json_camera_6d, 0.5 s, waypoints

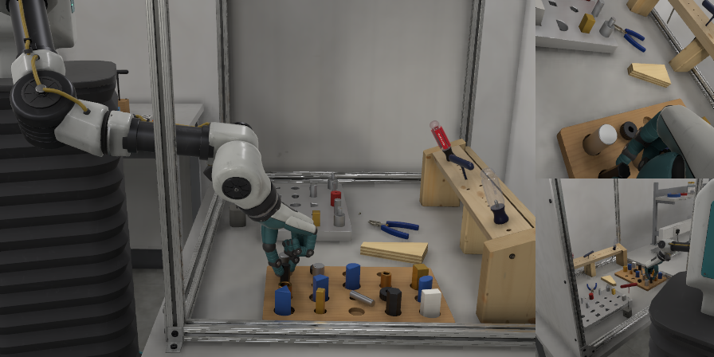R 31 152 1072, 1 95 32, 80 -19 56, 2, tips 15 34 124, 16 59 125, 6 44 71, -10 40 63, -21 39 57. Base. Camera 1315, -1 -95 -32
{"arm": {"position": [0.031, 0.152, 1.072], "rotation": [-0.594, -0.254, 0.763, 0.804, -0.195, 0.561], "gripper": 0.002, "thumb": [0.015, 0.034, 0.124], "index": [0.016, 0.059, 0.125], "middle": [0.006, 0.044, 0.071], "ring": [-0.010, 0.040, 0.063], "little": [-0.021, 0.039, 0.057]}, "base": [0.000, 0.000, 0.000]}

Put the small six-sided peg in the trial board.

{"arm": {"position": [0.031, 0.111, 1.061], "rotation": [-0.594, -0.254, 0.763, 0.804, -0.196, 0.561], "gripper": 0.000, "thumb": [0.016, 0.048, 0.120], "index": [0.018, 0.045, 0.120], "middle": [0.006, 0.044, 0.066], "ring": [-0.010, 0.040, 0.058], "little": [-0.021, 0.040, 0.053]}, "base": [0.000, 0.000, 0.000]}
